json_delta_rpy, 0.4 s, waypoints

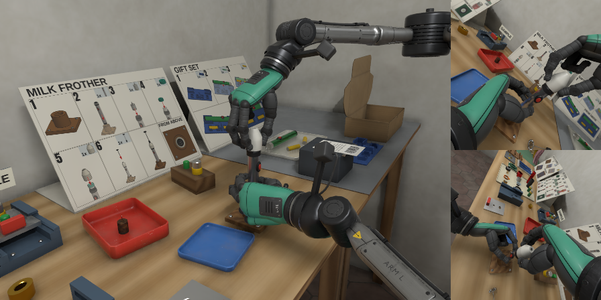R 529 31 172, 0 1 -100, 39 92 1, 24, tips 14 26 124, 24 64 125, 6 66 125, -10 43 56, -22 41 51. L 528 37 89, 63 -76 -18, -77 -64 0, 17, tips 15 -29 124, 24 -60 126, 7 -61 126, -10 -43 56, -22 -41 51. Base. Camera 196 570 383, 56 -75 -34, -81 -59 -2

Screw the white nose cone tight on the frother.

{"right": {"rotation": {"roll": 0.1, "pitch": 0.0, "yaw": -18.5}, "grip": 0.10, "thumb": {"thumb_x": 2.7, "thumb_y": 19.2, "thumb_z": -5.7}, "index": {"index_x": -1.6, "index_y": -9.1, "index_z": -2.8}, "middle": {"middle_x": -0.3, "middle_y": -8.9, "middle_z": -3.0}, "ring": {"ring_x": -0.2, "ring_y": 0.3, "ring_z": -0.2}, "little": {"little_x": 0.4, "little_y": 0.0, "little_z": 0.0}}, "left": {"position": {"x": -0.1, "y": 0.2, "z": 0.5}, "rotation": {"roll": 0.2, "pitch": -0.2, "yaw": 0.1}, "grip": 0.02, "thumb": {"thumb_x": 2.0, "thumb_y": -18.8, "thumb_z": -5.4}, "index": {"index_x": -2.9, "index_y": 14.2, "index_z": -5.3}, "middle": {"middle_x": -1.0, "middle_y": 5.0, "middle_z": -1.5}, "ring": {"ring_x": 0.6, "ring_y": 1.3, "ring_z": 1.0}, "little": {"little_x": 0.7, "little_y": 0.8, "little_z": 0.6}}, "base": {"forward": 0.3, "left": 0.0, "turn_left": 0.0}}
